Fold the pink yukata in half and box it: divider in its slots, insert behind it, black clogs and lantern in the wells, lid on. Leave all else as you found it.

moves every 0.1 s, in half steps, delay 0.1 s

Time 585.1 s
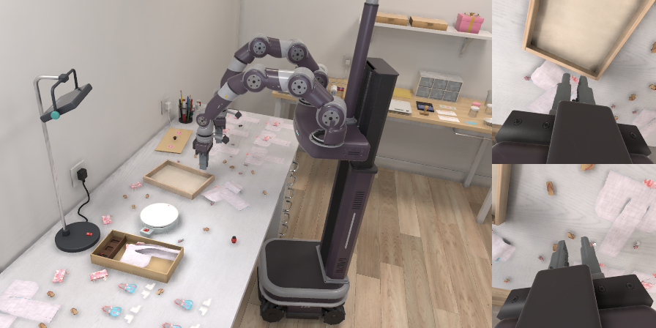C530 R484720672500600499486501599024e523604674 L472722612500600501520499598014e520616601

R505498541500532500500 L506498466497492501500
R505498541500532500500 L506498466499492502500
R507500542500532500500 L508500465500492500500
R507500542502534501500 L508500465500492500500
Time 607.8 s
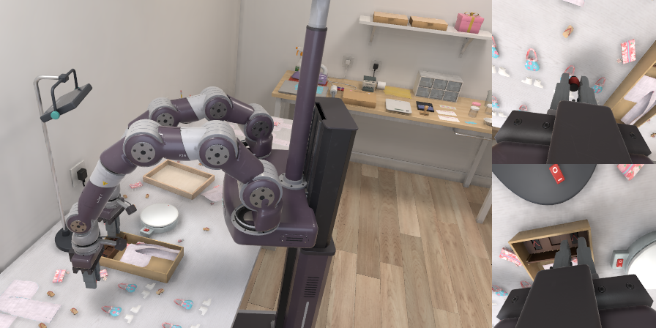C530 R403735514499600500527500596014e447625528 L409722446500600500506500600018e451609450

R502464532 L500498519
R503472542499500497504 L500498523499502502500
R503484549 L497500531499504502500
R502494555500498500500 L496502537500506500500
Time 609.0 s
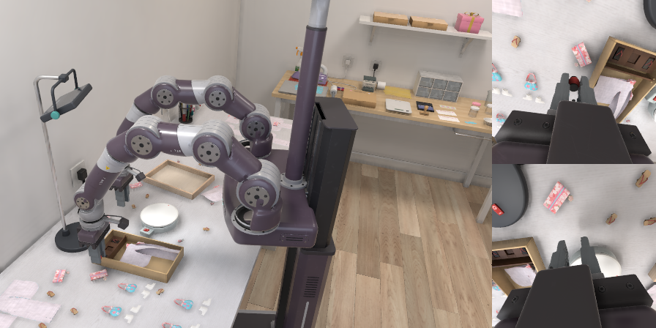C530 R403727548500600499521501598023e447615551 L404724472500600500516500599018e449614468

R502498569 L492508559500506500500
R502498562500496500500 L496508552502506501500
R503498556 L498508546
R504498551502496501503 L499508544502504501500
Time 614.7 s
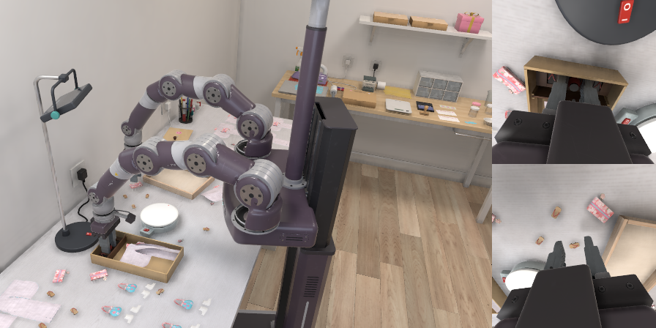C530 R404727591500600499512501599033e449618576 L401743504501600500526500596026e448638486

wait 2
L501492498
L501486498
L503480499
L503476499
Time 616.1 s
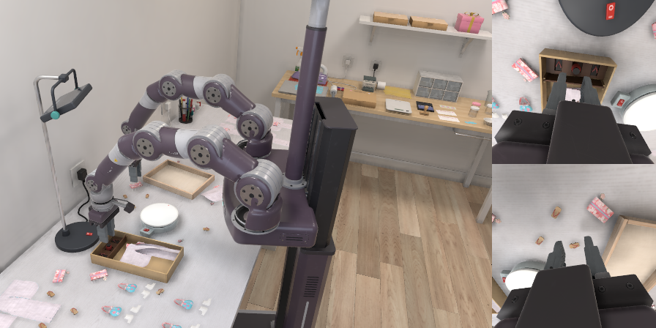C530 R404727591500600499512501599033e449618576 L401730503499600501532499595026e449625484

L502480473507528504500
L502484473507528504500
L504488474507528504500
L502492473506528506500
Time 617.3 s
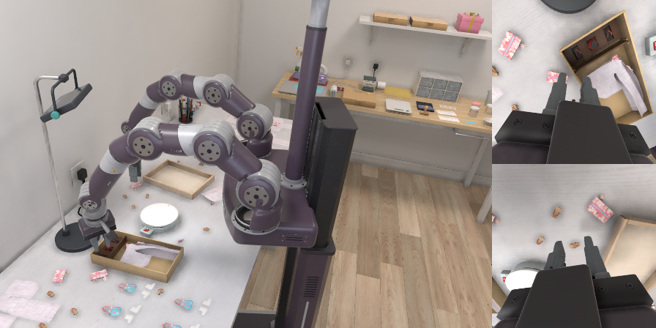C530 R404727591500600499512501599033e449618576 L402725486495598521584493553026e450615468

L505496473507534507500
L506498471507532507500
L508498472509530505500
L507496474509530505500
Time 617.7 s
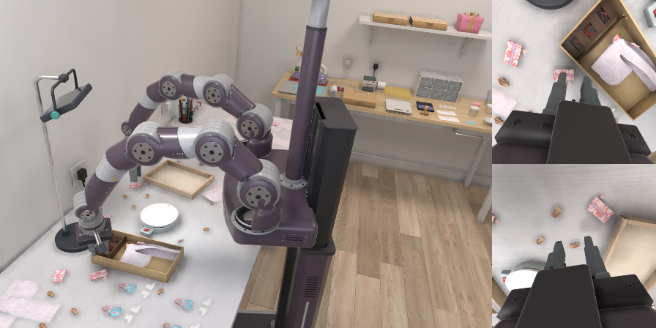C530 R404727591500600499512501599033e449618576 L403724480497596528595495531026e450616462

L506496475507528504500
L506498478505526503500
L506498478505524503500
L507498476506524506500
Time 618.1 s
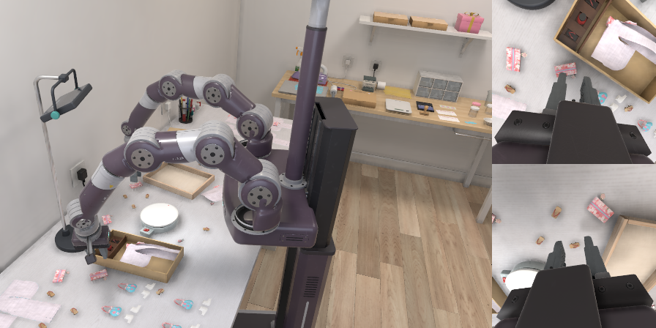C530 R404727591500600499512501599033e449618576 L404724475500594533599496510026e450617457

L508498479506524506500
L507498481505522503500
L507498485503516502500
L505498489503510502500
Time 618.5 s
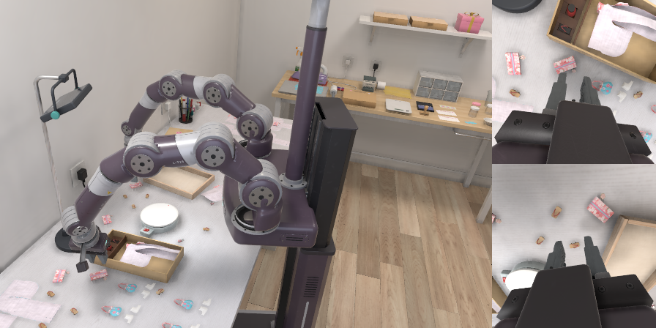C530 R404727591500600499512501599033e449618576 L405724471503593536600499494026e450618453

L504498493
L502498497500502500500
hold
hold
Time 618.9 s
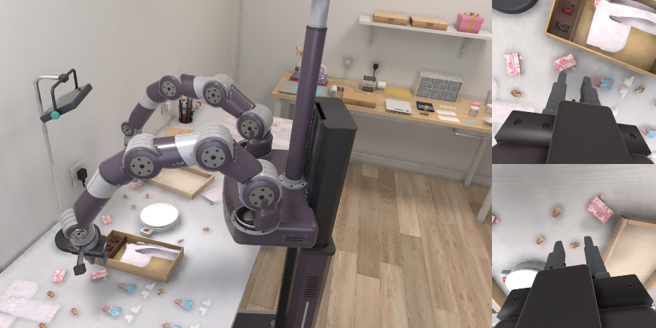C530 R404727591500600499512501599033e449618576 L405724470504593537599500490026e450619452

hold
hold
L502498501
hold
L502498501
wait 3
B499496500
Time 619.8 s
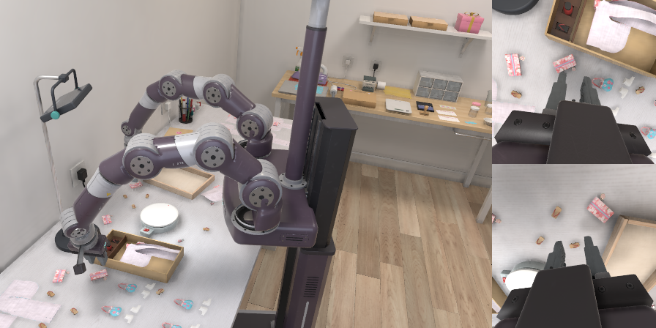C530 R404727591500600499512501599033e449618576 L405724470504593537599500490026e450619452

B498489500
B496480500
R501500505500500500500 B494472500
B491464500
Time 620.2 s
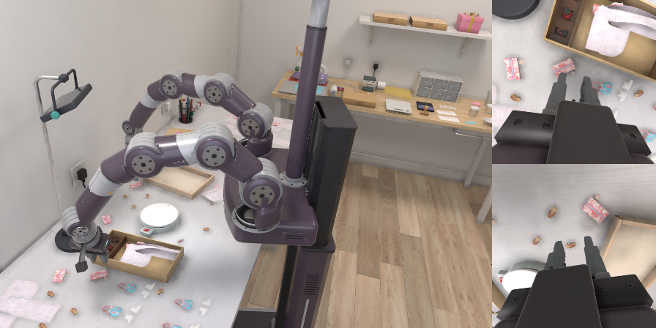C530 R405727594500600500512500599033e450618580 L406724474504593538600500490026e451619456

B490458500
B489450500
B488445500
B486440500
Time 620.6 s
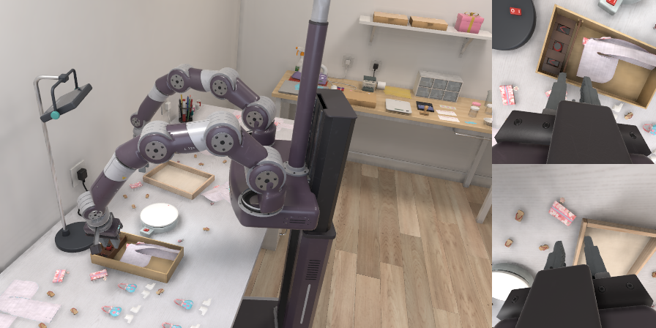C530 R409727613500600500512500599033e454618598 L410724492504593537600500490026e455619474

B485435499
B485432499
R503498502 B484431500
B484430500
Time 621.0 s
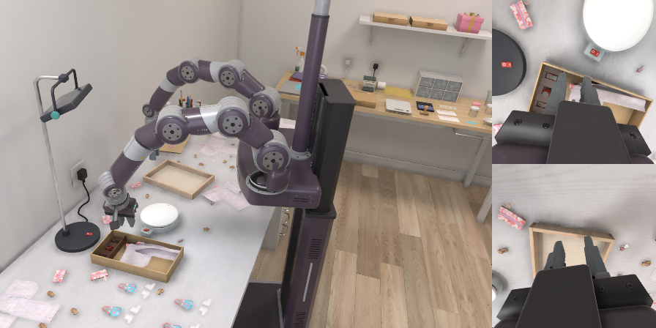C530 R415727640500600500512500599033e460619625 L416724520504593537599500490026e461619501

B484430500
B485432500
B485434500
B486437500
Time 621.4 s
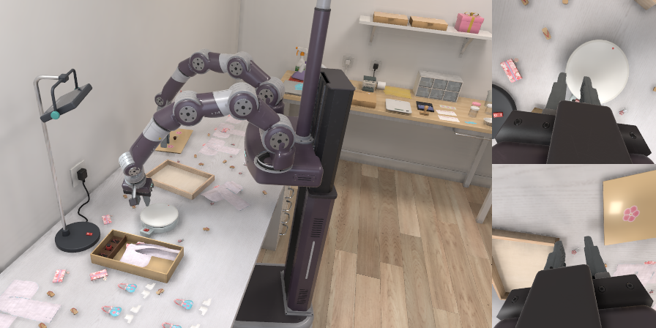C530 R422727670500600500512500599033e467619655 L423724550504593537599500490026e467619531

B486442500
B487446499
B489453499
B491459500
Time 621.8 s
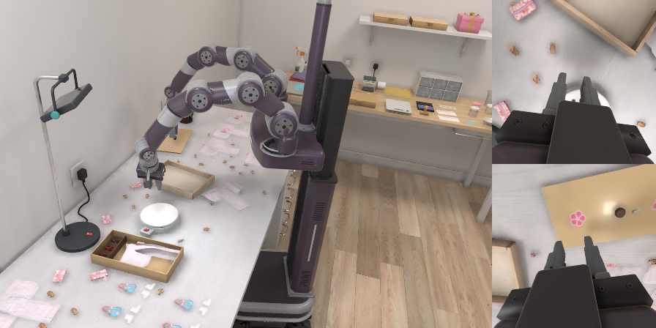C530 R427728693500600500512500599033e473619681 L428724573504593537599500490026e473619557

B493466500
B494474500
B496482500
B498490500
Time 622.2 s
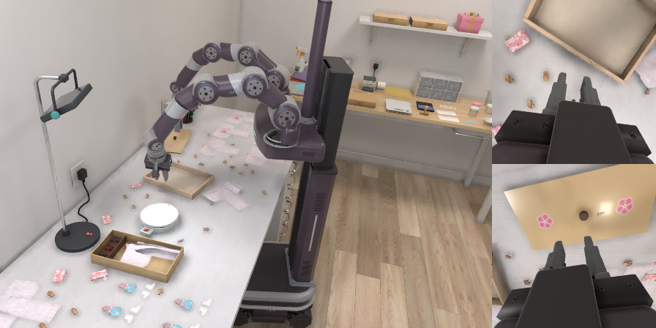C530 R431728711500600500512500599033e476619695 L432724591504593537599500490026e476619572

hold
hold
hold
hold
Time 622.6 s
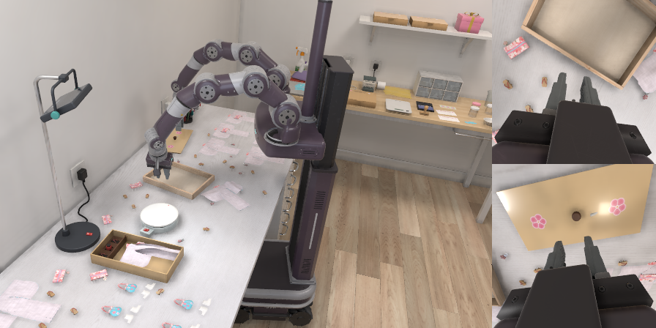C530 R432727713500600500512500599033e476619698 L432724593504593537599500490026e477619574

hold
R499500502
R496504502
R492510505
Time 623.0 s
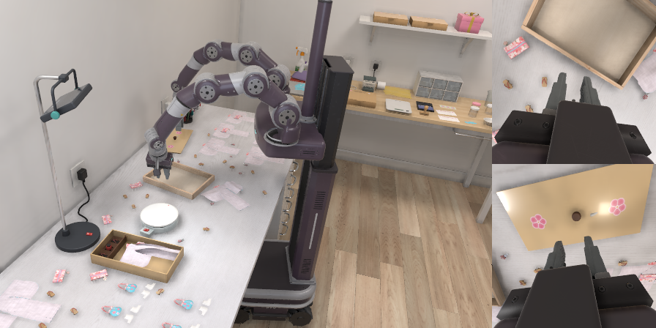C530 R432728714500600500512500599033e476619698 L432724593504593537599500490026e477619574

R489516507
R485520509
R483522508
R485524509
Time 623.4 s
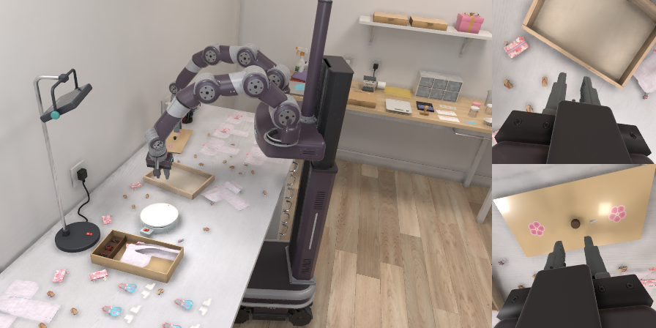C530 R429731715500600500512500599033e475624699 L432724593504593537599500490026e477619574

R486524508502500501503
R492524505
R495522501499500502497
R497520501
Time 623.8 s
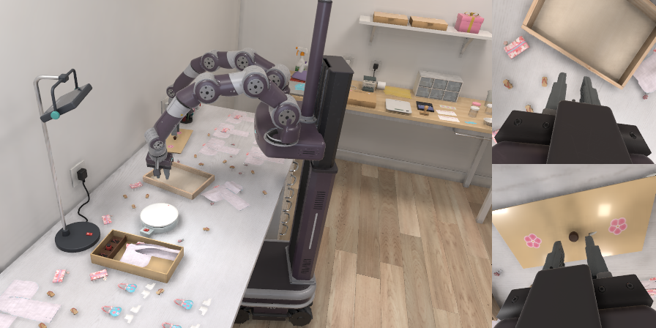C530 R426737717500600500512500599036e474632700 L432724593504593537599500490026e477619574

R500518500502500501496
R502516501
R503516499
R501514498
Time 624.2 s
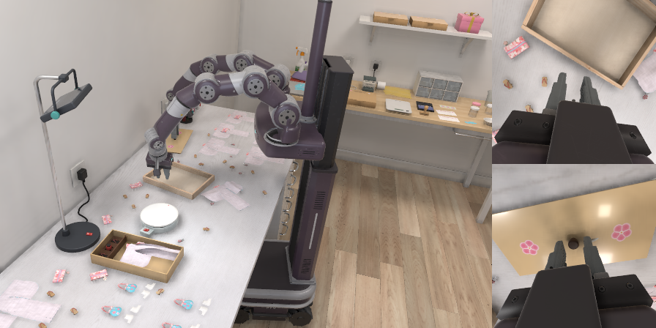C530 R425741717500600500512500599031e473636700 L432724593504593537599500490026e477619574

R501512498
R503508499
R503506499
hold
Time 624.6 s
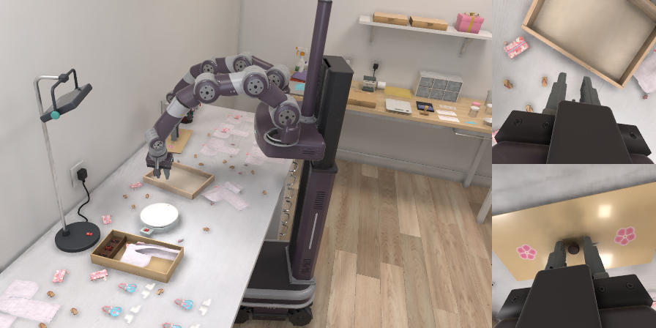C530 R425744717500600500512500599031e473639700 L432724593504593537599500490026e477619574

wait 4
R502498501
hold
R502498501
hold
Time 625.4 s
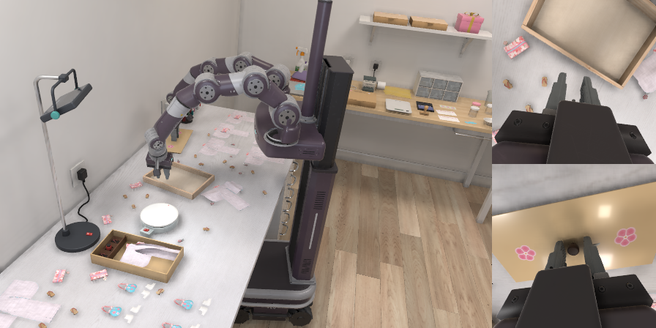C530 R425745718500600500512500599031e473640700 L432724593504593537599500490026e477619574

hold
R503498499500500500489
hold
hold
hold
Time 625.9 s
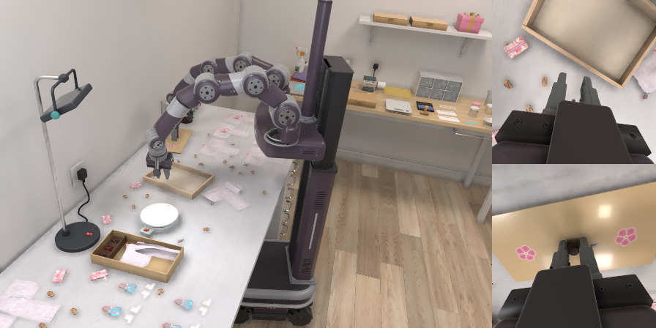C530 R425745718500600500512500599020e473640700 L432724593504593537599500490026e477619574

R503498499500500500487
hold
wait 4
R503494499
R504488498
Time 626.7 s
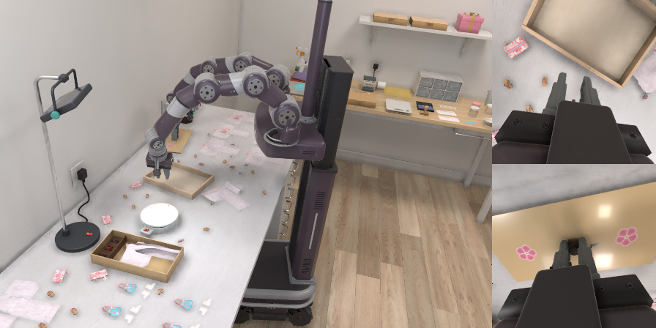C530 R425745718500600500512500599017e473640700 L432724593504593537599500490026e477619574

R504480498
R505474496
R505468496
R507466497
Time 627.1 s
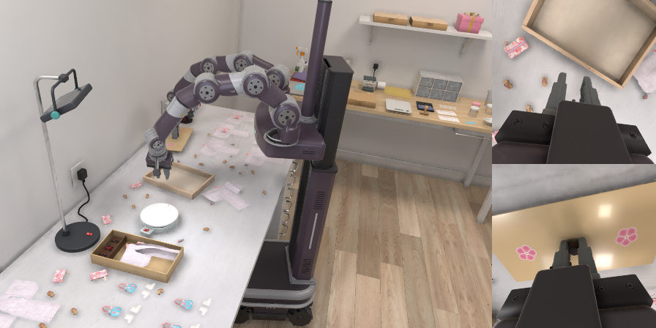C530 R426742717500600500512500599017e473636700 L432724593504593537599500490026e477619574

R507468497
R505472496
R505478496
R504484498
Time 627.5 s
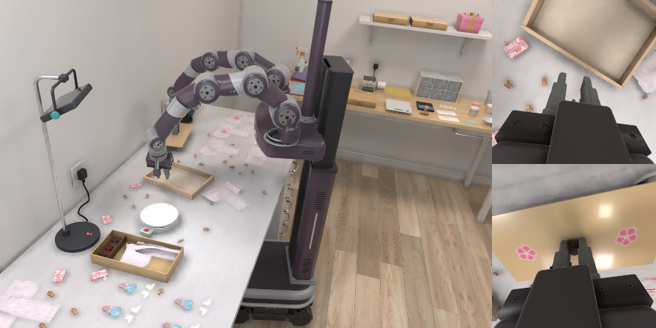C530 R426736717500600500512500599017e474630700 L432724593504593537599500490026e477619574

R503490499
hold
hold
R506492494500496500500
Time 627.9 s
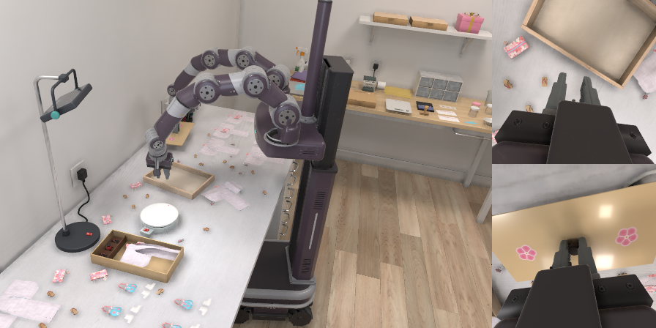C530 R427734717500600500512500599017e474628700 L432724593504593537599500490026e477619574

R512486488500494500500
R517480480500490500500
R521478473500486500500
R523478470500482500500
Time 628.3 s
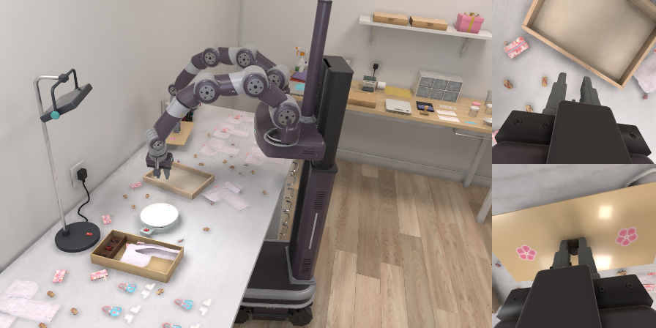C530 R428732714500600500507500600017e475624698 L432724593504593537599500490026e477619574

R522482469500482500500
R521488466498480499500
R517492464498478499500
R515494456500474500500
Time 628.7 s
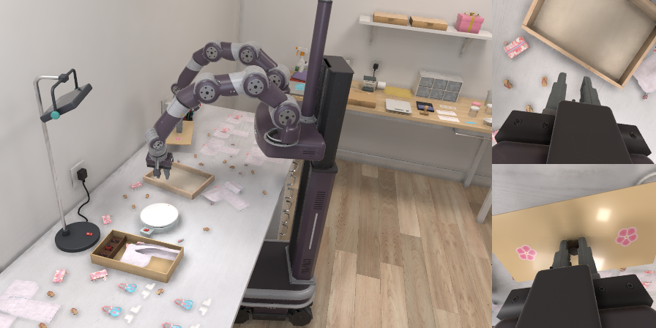C530 R433729708500600500494500600017e476618695 L432724593504593537599500490026e477619574

R514494450500472500500
R515494446500470500500
R513494445500468500500
R513496440498466499500
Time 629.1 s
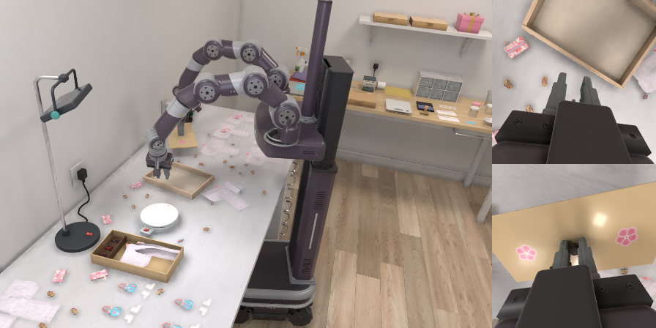C530 R436728698500600500473500596017e476614689 L432724593504593537599500490026e477619574

R512496439498468499500
R507496439500468500500
R503496441500466500500
R505498442498468499500
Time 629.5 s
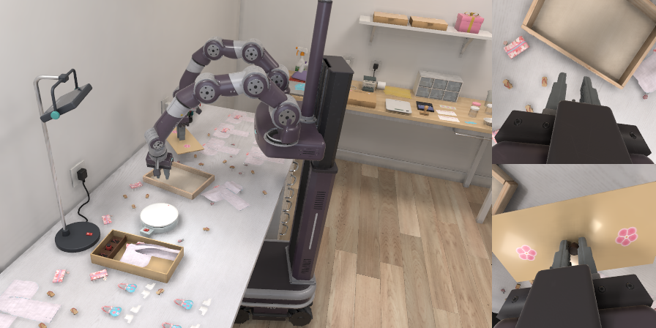C530 R437727685500600500450500587017e477612681 L432724593504593537599500490026e477619574

R504496444498472499500
R500496446500474500500
R497496447499472502500
R496498446499472502500
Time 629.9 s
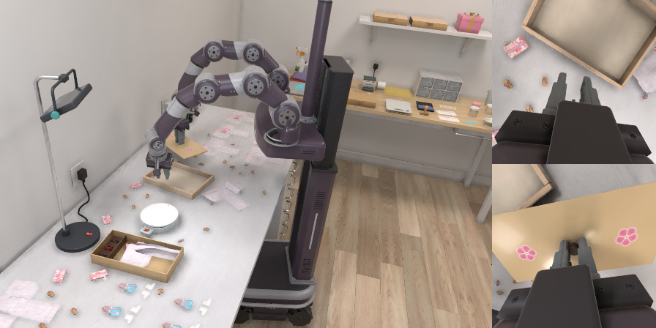C530 R437727672500600500432500573017e476612673 L432724593504593537599500490026e477619574

R495498443500474500500
R496500441500474500500
R495498443499476502500
R494498445497476501500
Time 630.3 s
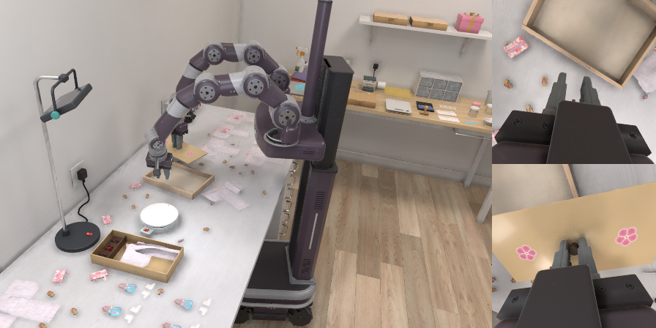C530 R436727660500600501419500558017e476613665 L432724593504593537599500490026e477619574

R495498447498476499500
R495498450500478500500
R496498453499482502500
R494498456499484502500
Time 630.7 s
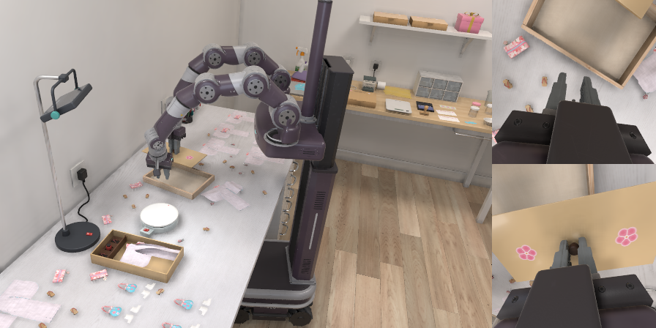C530 R435727649500600500410500543017e476615658 L432724593504593537599500490026e477619574

R494498464500486500500
R494498468500488500500
R495498469499490502500
R494496471499492502500
